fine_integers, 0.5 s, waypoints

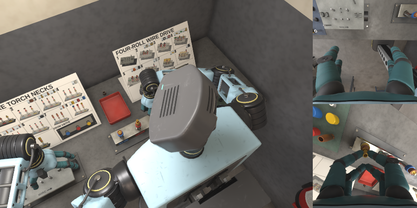R 372 -48 161, 0 0 -100, -45 89 0, 5, tips 19 -9 130, 19 12 131, -19 7 130, -19 -4 131. L 244 375 333, 0 0 -100, 0 -100 0, 112, tips 19 66 131, 19 -66 131, -19 -66 131, -19 66 131. Base. Camera -88 165 1079, 45 -23 -86, -49 -87 -2
37222,-4766,16095,7238,-30527,-5,523,1913,-943,13030,1857,1200,13053,-1857,695,13047,-1857,-379,13075,24422,37487,33258,31390,-1,-33,11170,1857,6609,13105,1857,-6613,13101,-1857,-6612,13102,-1857,6611,13102,0,0,0

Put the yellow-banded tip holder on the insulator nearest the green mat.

37292,-5134,16055,4247,-31073,1,0,1883,-70,12658,1957,-402,12352,-1857,-873,12249,-1857,1265,12180,24449,37449,33268,31423,3,-16,11170,1857,6609,13105,1857,-6613,13101,-1857,-6612,13102,-1857,6611,13102,-10,0,0
